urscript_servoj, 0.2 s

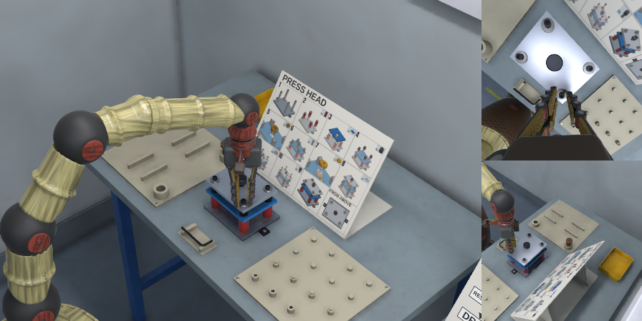R joints 16 10 21 80 0 69 -51, 597 -167 126, 0 0 -100, 57 -82 0, 21. Torso joints 49. Base. Camera -514 -1050 1470, 59 47 -65, 62 -79 -1
servoj([0.2872, 0.1664, 0.3633, 1.4049, -0.0029, 1.2056, -0.8963])
rq_move(215)
set_torso([0.049])
set_base([0.000, 0.000, 0.0000])

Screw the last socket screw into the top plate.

servoj([0.2864, 0.1708, 0.3609, 1.4001, -0.0025, 1.2122, -1.4015])
set_base([0.000, 0.000, -0.0001])
